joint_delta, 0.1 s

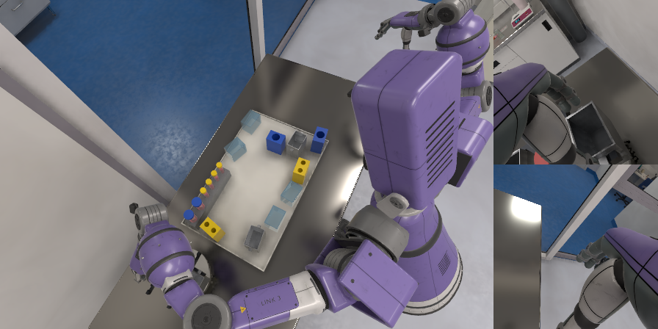R joints 6 65 66 115 71 -106 12, 323 -517 283, 0 0 -100, 96 -27 0, 96, tips 15 -12 123, 21 106 124, 4 106 125, -12 107 122. L joints 129 63 -116 83 66 -98 119, 494 505 157, 1 2 -100, 18 -98 -1, 70, tips 15 -3 124, 24 -88 126, 6 -88 125, -10 -43 55. Torso joints 465. Base. Camera 150 319 1030, 34 -25 -91, -76 -64 -11

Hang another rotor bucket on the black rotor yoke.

R500500501501500499500500t500500500m500500500r500500500 L538562509632464494448514t500507500i500492500m500491500r500502505
